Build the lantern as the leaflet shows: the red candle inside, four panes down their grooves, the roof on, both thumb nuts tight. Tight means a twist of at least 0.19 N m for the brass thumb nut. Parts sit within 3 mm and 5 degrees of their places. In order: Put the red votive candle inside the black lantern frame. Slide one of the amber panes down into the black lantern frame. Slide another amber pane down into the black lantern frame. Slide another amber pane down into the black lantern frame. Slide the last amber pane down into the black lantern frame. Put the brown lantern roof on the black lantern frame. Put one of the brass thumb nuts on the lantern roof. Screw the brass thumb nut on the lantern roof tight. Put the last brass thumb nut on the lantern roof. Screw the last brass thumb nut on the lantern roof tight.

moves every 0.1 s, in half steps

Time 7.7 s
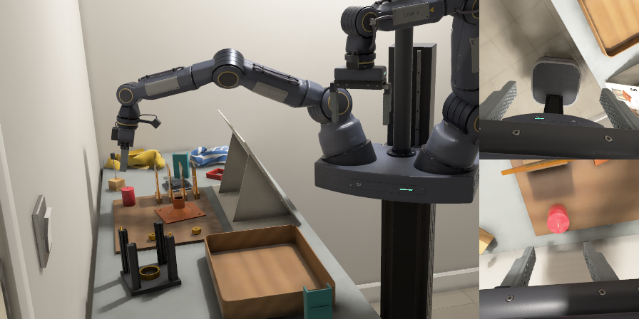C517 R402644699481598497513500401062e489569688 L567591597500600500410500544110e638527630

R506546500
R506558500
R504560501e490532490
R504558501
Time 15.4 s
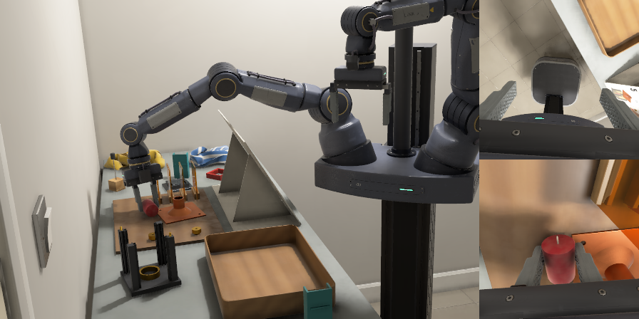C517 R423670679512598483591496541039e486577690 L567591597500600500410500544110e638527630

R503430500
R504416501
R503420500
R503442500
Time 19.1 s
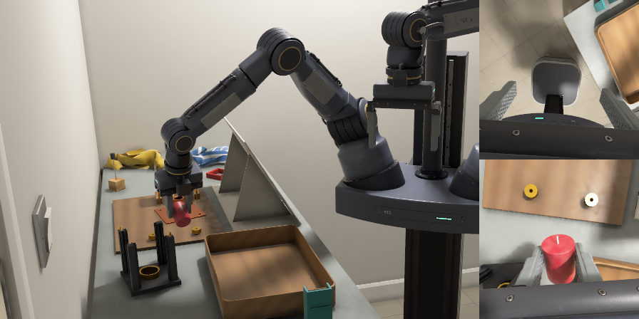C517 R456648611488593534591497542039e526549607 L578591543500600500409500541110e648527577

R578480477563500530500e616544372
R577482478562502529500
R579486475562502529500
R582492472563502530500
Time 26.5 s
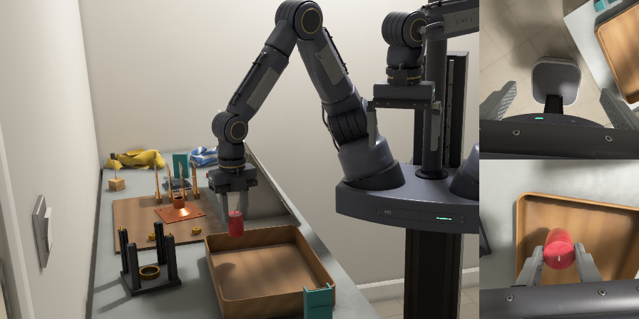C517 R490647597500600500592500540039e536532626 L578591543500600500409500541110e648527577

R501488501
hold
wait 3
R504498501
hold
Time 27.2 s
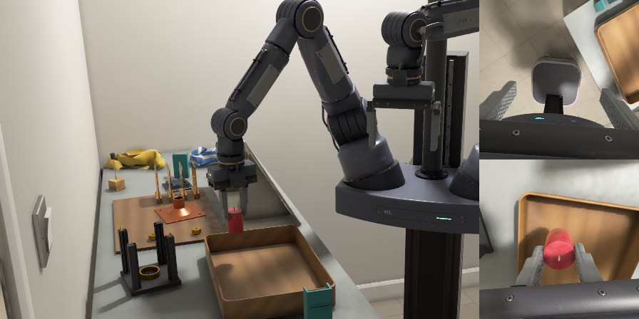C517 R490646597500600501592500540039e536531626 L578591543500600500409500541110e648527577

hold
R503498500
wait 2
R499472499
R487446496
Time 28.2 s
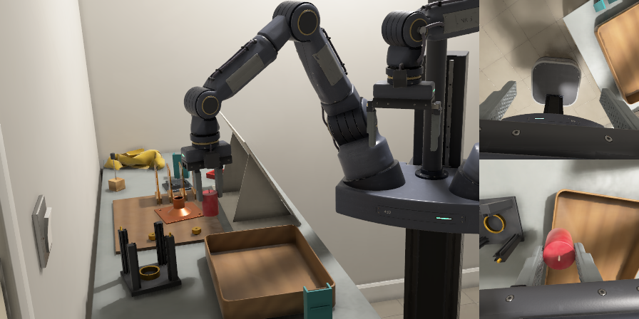C517 R472631590500600501592499540039e534533625 L578591543500600500409500541110e648527577

R376490454
R379496454
R387500457
R400500461
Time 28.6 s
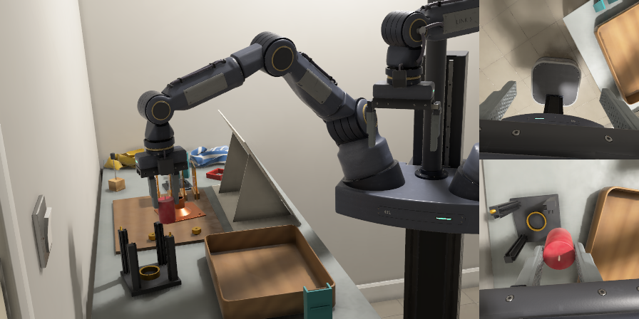C517 R448631580501600501592499540039e518550614 L578591543500600500409500541110e648527577

R418502468
R441508477
R468508487499500501500
R489502494
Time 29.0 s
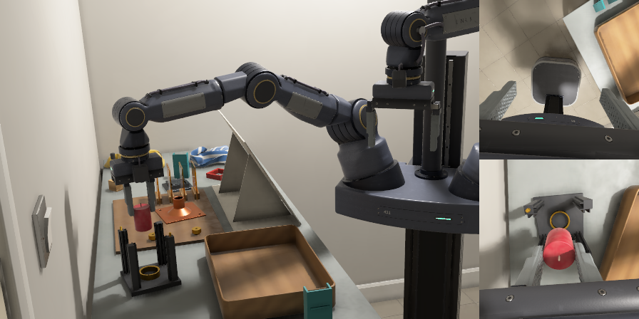C517 R437633576500600501592499540039e507567610 L578591543500600500409500541110e648527578

hold
hold
R504498504
R507502507
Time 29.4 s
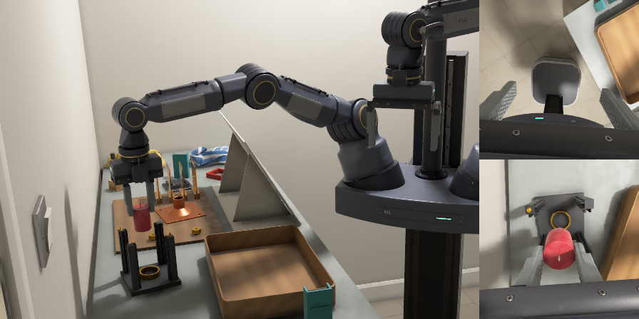C517 R437633576500600501592500540039e507568610 L578591543500600500409500541110e648527578

R510506510500500503500
hold
hold
hold
R504498501
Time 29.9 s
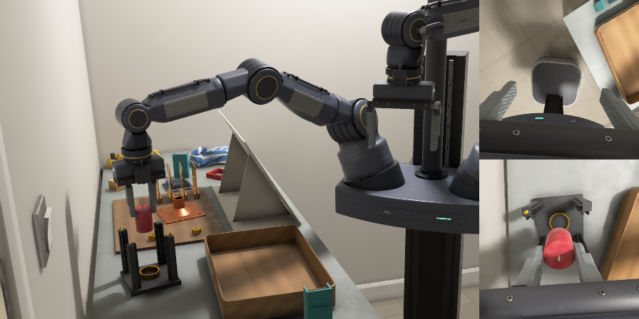C517 R438634577499600501592501540039e508565611 L578591543500600500409500541110e648527577

R504498501
hold
R504502501
R504512501
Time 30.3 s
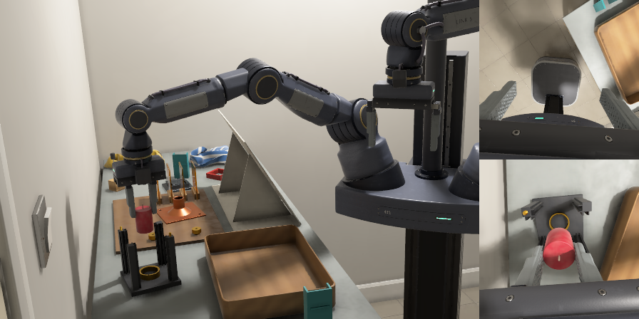C517 R438634577499600501592501540039e509565611 L578591543500600500409500541110e648527577

R503532500
R503552500e497520486
R503572503
R503576503
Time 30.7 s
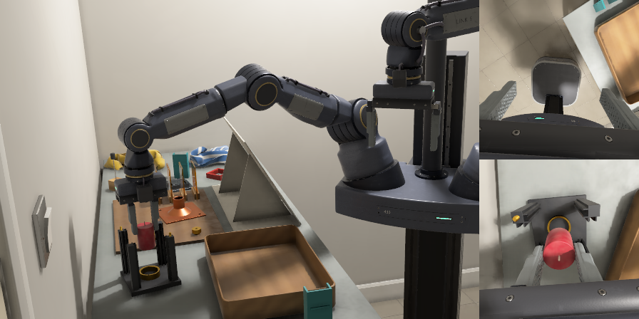C517 R438647577499600501592500540039e508568609 L578591543500600500409500541110e648527577

R503568503
R503556500
R504540501
R504528501
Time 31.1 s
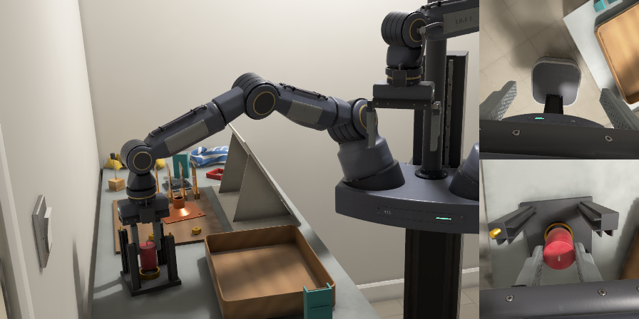C517 R438658577499600501592500540039e506573607 L578591543500600500409500541110e648527577

R503518503
R501512501
R501510501
R503510500
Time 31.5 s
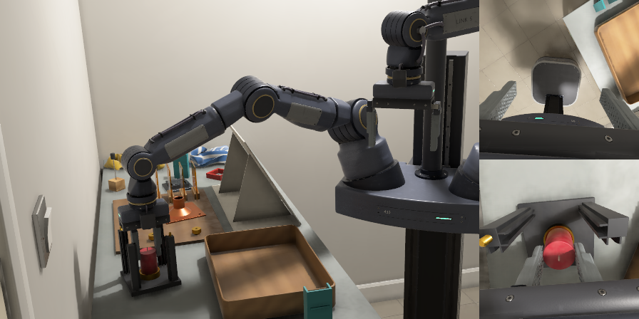C517 R438661577499600501592501540039e506575607 L578591543500600500409500541110e648527577

R504512501
R504510501
hold
hold
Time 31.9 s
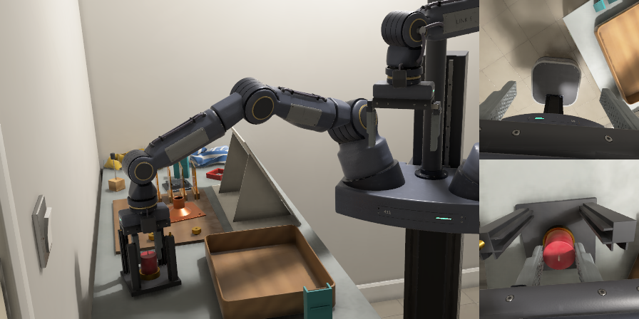C517 R438663577499600500592501540039e505576607 L578591543500600500409500541110e648527577

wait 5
R504496501500500500514
R504496501500500500513
hold
hold
hold
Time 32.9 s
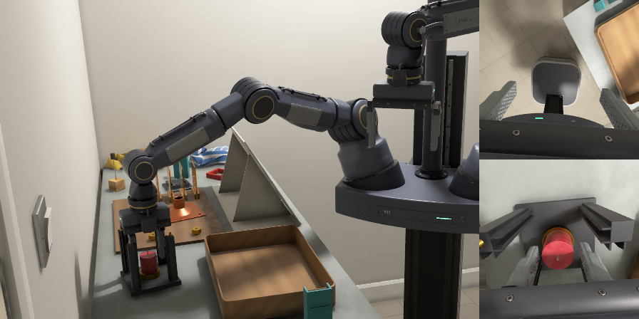C517 R438663577499600500592501540052e506576607 L578591543500600500409500541110e648527578

hold
hold
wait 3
R503470500
R503440500500500500486
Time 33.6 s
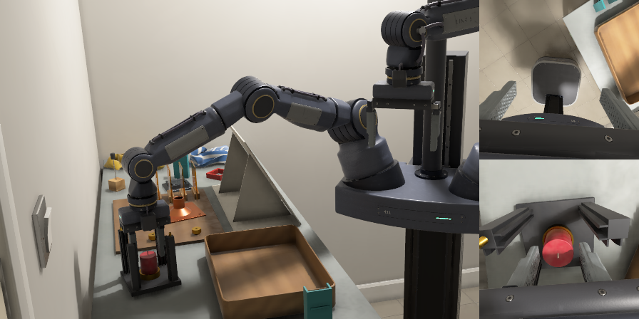C517 R438660577499600501592501540052e506575607 L578591543500600500409500541110e648527577

R503410503
R507404513
R518420538
R529448564500500497500
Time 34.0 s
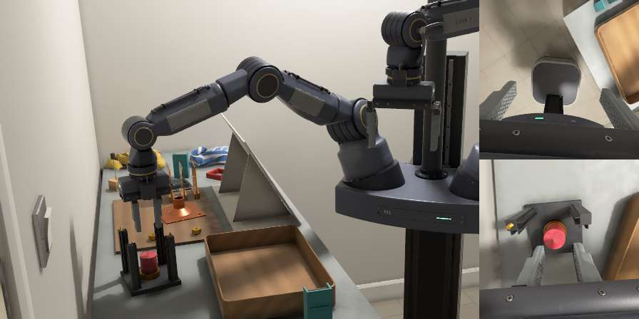C517 R440643582499600500592501540038e509564611 L578591543500600500409500541110e648527577

R529474570e524444527
R524490553
R515496530
hold
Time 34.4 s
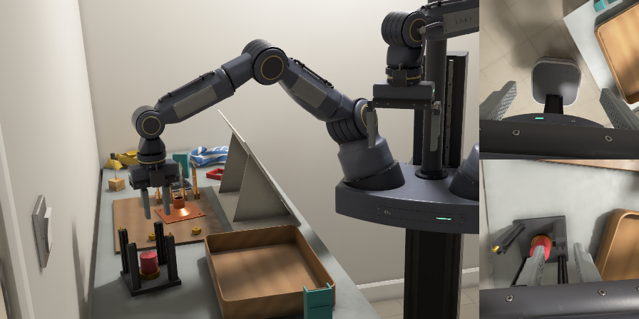C517 R444641591500600500592500540038e513555616 L578591543500600500409500541110e648527577

hold
hold
R504498501
R504502501
R501524501
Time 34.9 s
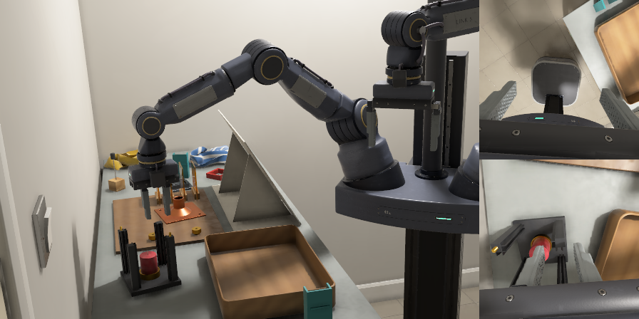C517 R444642591500600500592500540038e513555616 L578591543500600500409500541110e648527577

R501552501
R503574503
R503580503
R504572501
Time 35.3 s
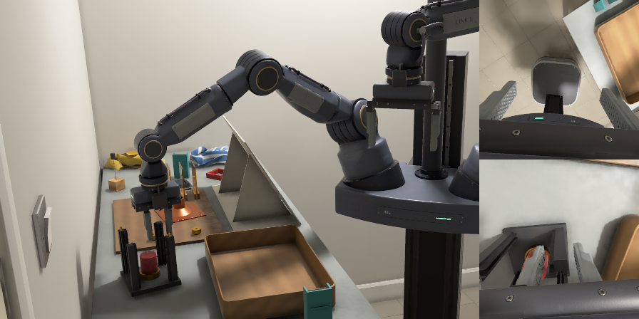C517 R444657591500600501592499540038e510561614 L578591543500600500409500541110e648527577

R503556500
R501528501
hold
R503498503
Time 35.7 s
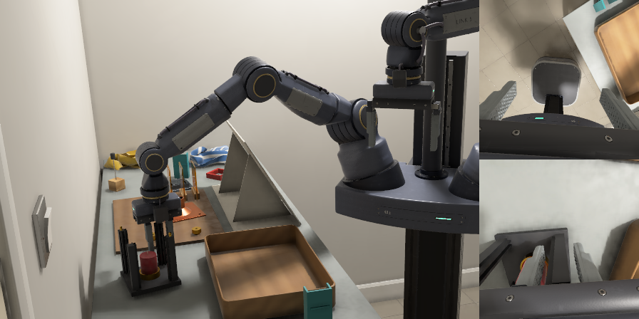C517 R443663592500600500592500540038e508564613 L578591543500600500409500541110e648527577

R503498500500500500462
R503498500
hold
hold
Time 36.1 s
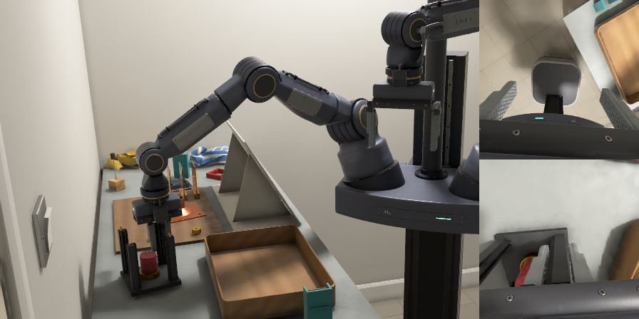C517 R443663591500600500592500540020e508565613 L578591543500600500409500541110e648527577

hold
hold
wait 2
R517496509
R531496514
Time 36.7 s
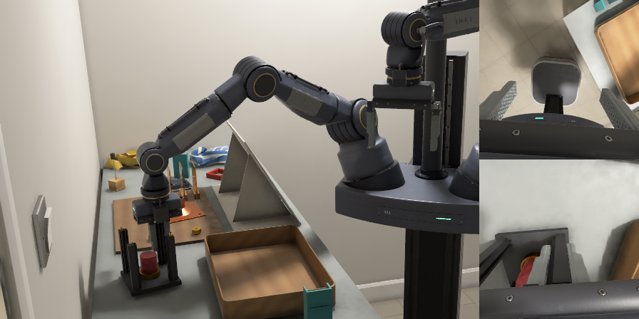C517 R444663592500600500592500539020e508564613 L578591543500600500409500541110e648527577

R541496519
R542496520
R541496522
R538496519
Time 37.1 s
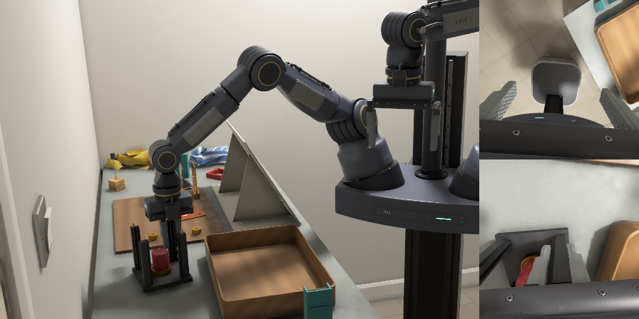C517 R451663595499600500592501539020e512557615 L578591543500600500409500541110e648527578

R527496513
hold
hold
hold
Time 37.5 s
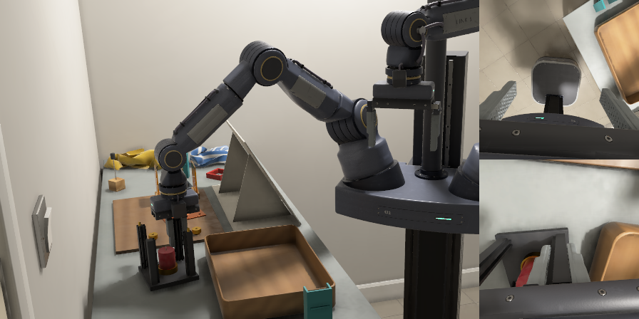C517 R454663597500600500592500539020e513555615 L578591543500600500409500541110e648527578

R504496501500498500516
hold
hold
hold
hold
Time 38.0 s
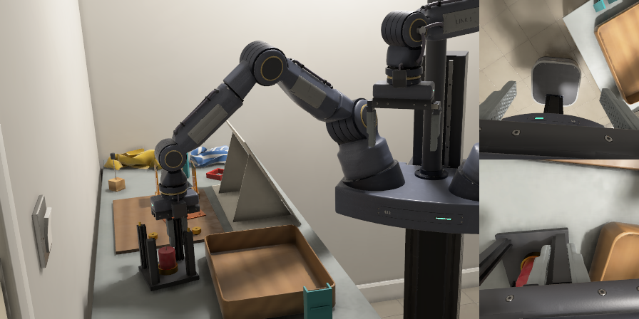C517 R454663597500600500592500539020e513555615 L578591543500600500409500541110e648527577

hold
hold
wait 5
R501498501
hold
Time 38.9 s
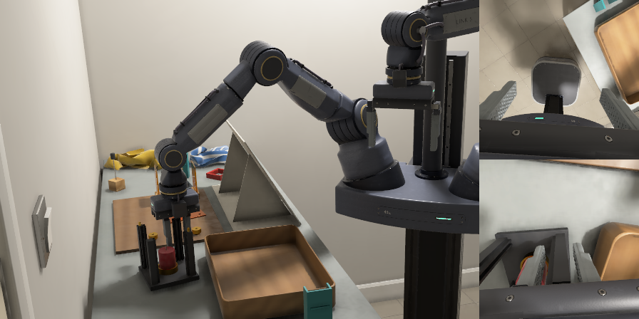C517 R454663597500600500592500540036e513555615 L578591543500600500409500541110e648527577

R501498501
hold
R501498501
hold
R503484500
R503460500e513484499
R503430500
